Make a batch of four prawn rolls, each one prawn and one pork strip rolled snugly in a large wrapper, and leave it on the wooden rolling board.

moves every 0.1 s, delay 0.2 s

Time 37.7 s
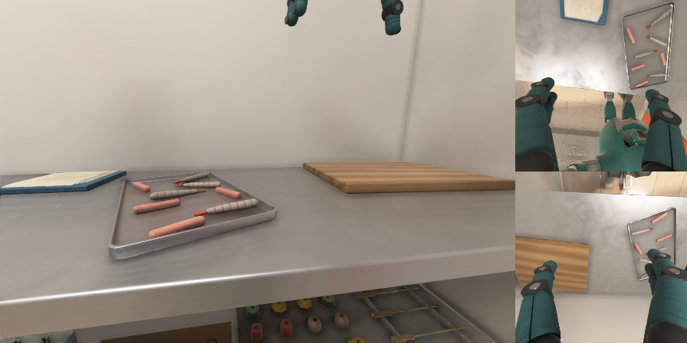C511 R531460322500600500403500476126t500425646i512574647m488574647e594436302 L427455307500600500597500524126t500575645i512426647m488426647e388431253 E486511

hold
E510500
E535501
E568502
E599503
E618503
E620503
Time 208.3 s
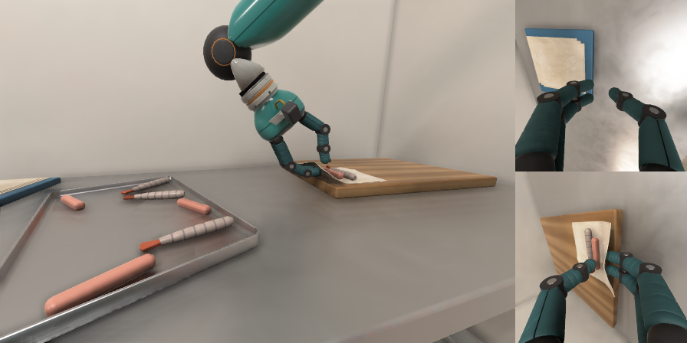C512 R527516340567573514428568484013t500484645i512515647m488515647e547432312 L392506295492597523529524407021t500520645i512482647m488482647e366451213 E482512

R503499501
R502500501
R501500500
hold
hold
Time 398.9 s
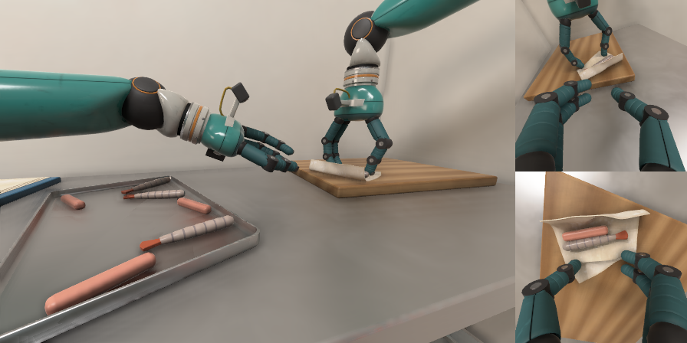C512 R548519349499600500444499583057t500462646i512536646m488537647e600438300 L512514336590538521512525404028t500523646i512478647m488478647e406496271 E482512

hold
Ri500502501
hold
R500501500501499501500
R500500499503497502500
R500499498504495504500
R500498498506493506500
R500498498506492506500i500499500
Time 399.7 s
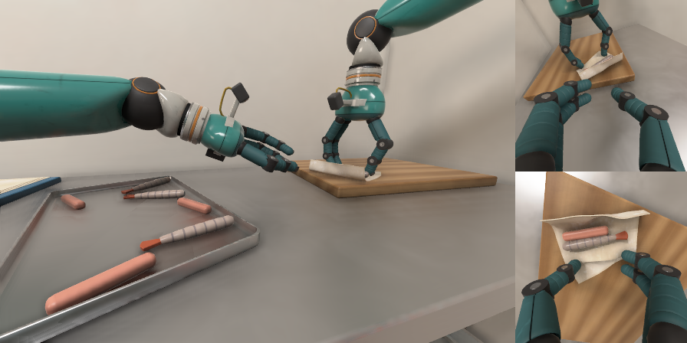C512 R548518349496600503442495581058t500462646i512537647m488537647e603439298 L512515337590538521512525404028t500523646i512478647m488478647e406496271 E482512

R500498498506492506500
R500498498505492506500
R500498498505493507500
R500498498506495508500
R501499498505497508500
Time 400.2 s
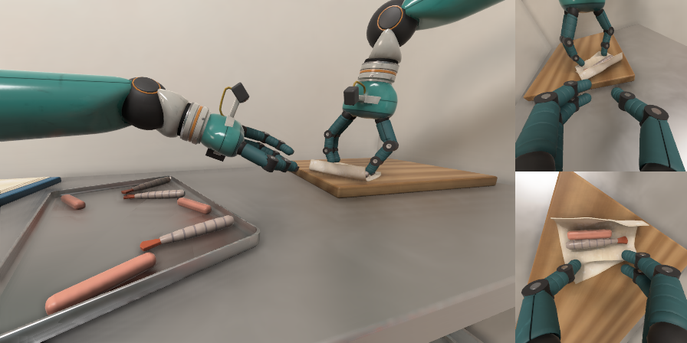C512 R547517348484598512432480571058t500462646i512537647m488537647e611442292 L512515337590538521512525404028t500523646i512478647m488478647e406496271 E482512

R501500499504498506500
R501500499503499504500
hold
hold
hold
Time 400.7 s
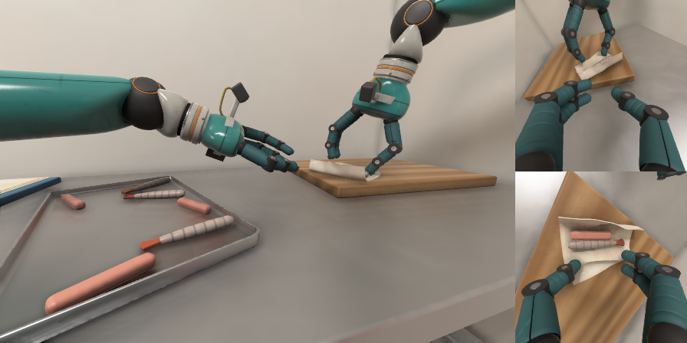C512 R547516347473594518432468566058t500462646i512537647m488537647e616444287 L512515337590538521512525404028t500523646i512478647m488478647e406496271 E482512

R500502500500502501500
R501502500501504501500
R501502501501506501500
R501501501501507501500
R502501501500507501500
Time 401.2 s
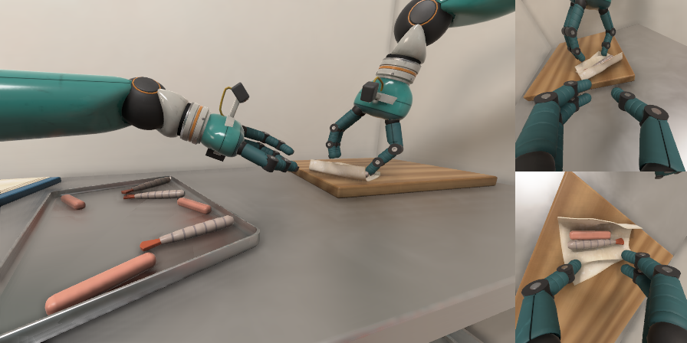C512 R547516347473594520434467567058t500462645i512537647m488537647e617444286 L512514337590538521512525404028t500523646i512478647m488478647e406496271 E482512

R501501502500508501500
R501501502500508500500
R501501502500508500500
R501502502499508499500
R501502502498507497500
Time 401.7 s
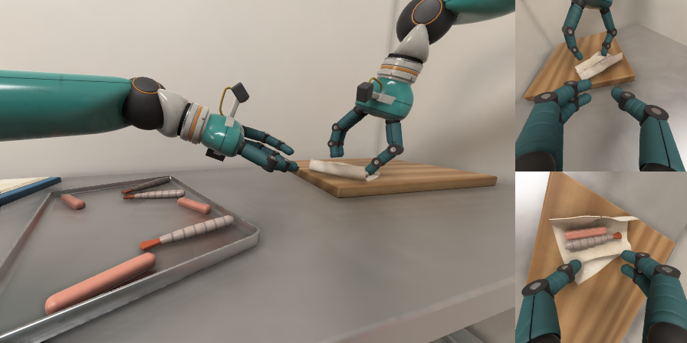C512 R548516348475594524445466576058t500462646i512537647m488537647e617444286 L512514337590538521512525404028t500523646i512478647m488478647e406496271 E482512

R501503502496506496500
R500504503495506496500t500499500e488492510
R500504503494505496500
R500504502494503495500
R501504502494502495500t500499500
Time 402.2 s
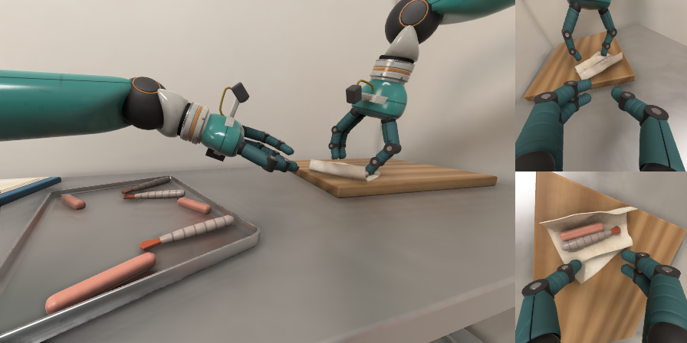C512 R549516349484597520453475585057t500462645i512537647m488537647e612441291 L512515337590538521512525404028t500523646i512478647m488478647e406497272 E482512

R500504502494502496500
R500504502494503496500
R501504501494503495500t500498500
R501504501494502495500
R501503501495502496500
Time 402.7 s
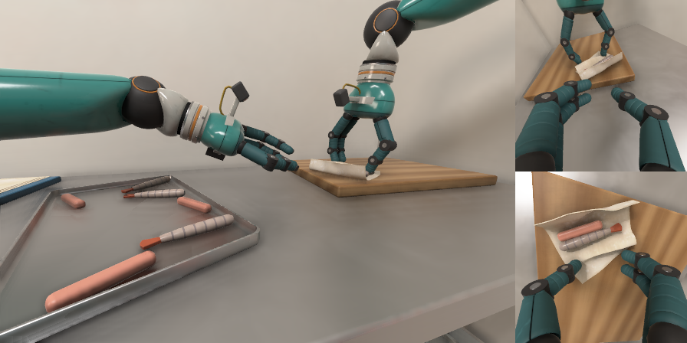C512 R549518350492599509456489589057t500463645i512537647m488537647e605439296 L512514337590538521512525404028t500523646i512478647m488478647e406496272 E482512

R500503500496502497500
R500502500497502497500
R500502500498501498500t500498501
R500501500
Rt500500501
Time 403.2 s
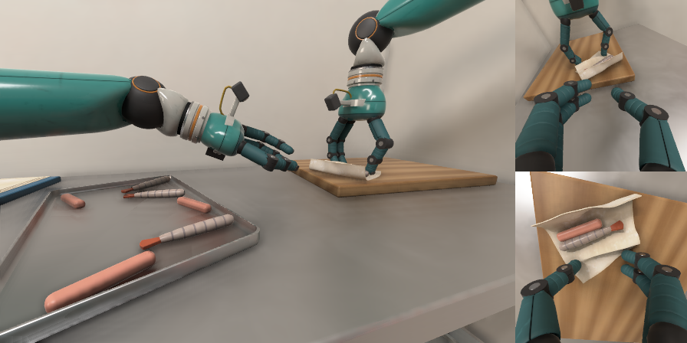C512 R549518350499600501458499591058t500461645i512537647m488537647e601438300 L512514337590538521512525404028t500523646i512478647m488478647e406496272 E482512

Rt500501500
hold
R500501500501499501500
R500500499502497502500i500500499
R499500499503496502500t500501500
R498500499503494502500
R498500499502493501500
